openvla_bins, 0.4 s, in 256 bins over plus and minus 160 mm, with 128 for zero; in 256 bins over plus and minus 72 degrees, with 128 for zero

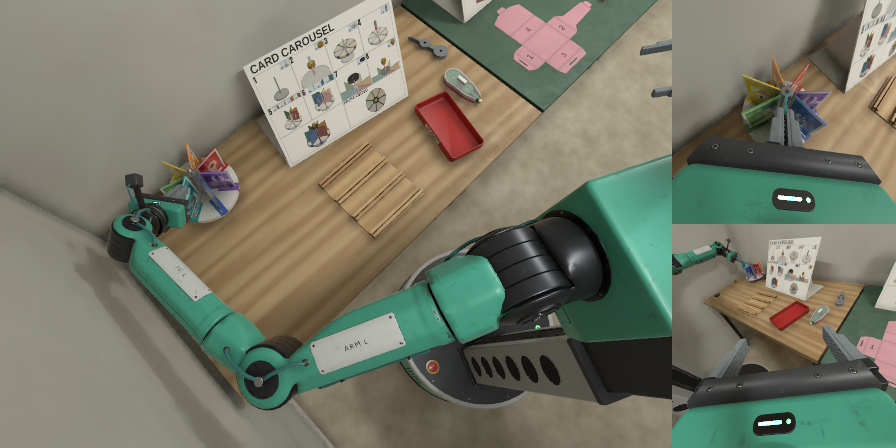R 710 -343 889, -93 7 35, 7 -93 37, 110. L -362 -78 926, 13 -51 85, 99 16 -5, 2. Base. Camera 1767, 0 -32 -95

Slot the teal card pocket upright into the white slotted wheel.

128 128 128 128 128 128 255 129 128 128 128 128 128 1 128 128 128
